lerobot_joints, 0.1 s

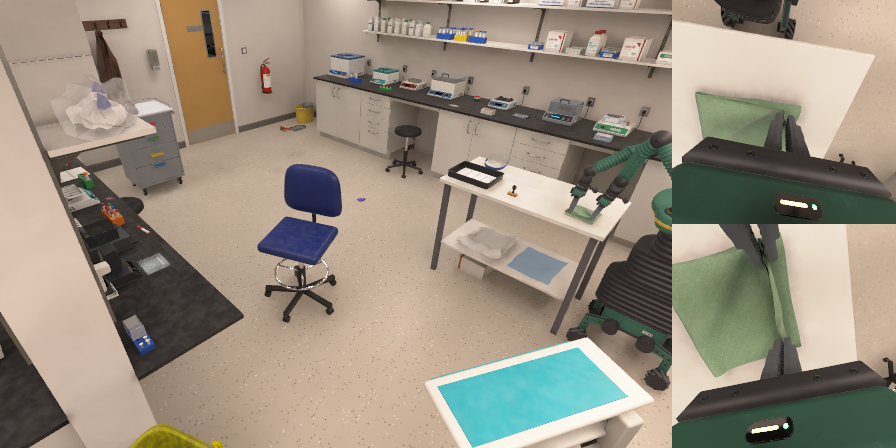R joints -28 64 9 64 -6 46 38, 553 132 32, 7 11 -99, 5 99 11, 4. L joints -1 36 16 131 -84 18 90, 425 143 37, 22 10 -97, 5 99 12, 8. Torso joints 708. Base. Camera 2 2653 1261, 62 -57 -54, -68 -74 0
{"right_j1.pos": -27.6, "right_j2.pos": 63.9, "right_j3.pos": 8.7, "right_j4.pos": 64.3, "right_j5.pos": -6.1, "right_j6.pos": 45.6, "right_j7.pos": 38.0, "right_grip.pos": 4, "left_j1.pos": -0.8, "left_j2.pos": 35.7, "left_j3.pos": 15.6, "left_j4.pos": 131.4, "left_j5.pos": -83.6, "left_j6.pos": 17.7, "left_j7.pos": 90.4, "left_grip.pos": 7, "t1.pos": 708.2, "forward.pos": 0.0, "left.pos": 0.0, "turn_left.pos": 0.0}

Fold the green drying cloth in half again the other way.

{"right_j1.pos": -27.2, "right_j2.pos": 64.6, "right_j3.pos": 9.6, "right_j4.pos": 64.3, "right_j5.pos": -7.2, "right_j6.pos": 44.8, "right_j7.pos": 38.5, "right_grip.pos": 3, "left_j1.pos": -1.6, "left_j2.pos": 36.5, "left_j3.pos": 14.5, "left_j4.pos": 131.3, "left_j5.pos": -86.4, "left_j6.pos": 17.3, "left_j7.pos": 93.3, "left_grip.pos": 7, "t1.pos": 707.7, "forward.pos": 0.0, "left.pos": 0.1, "turn_left.pos": 0.0}
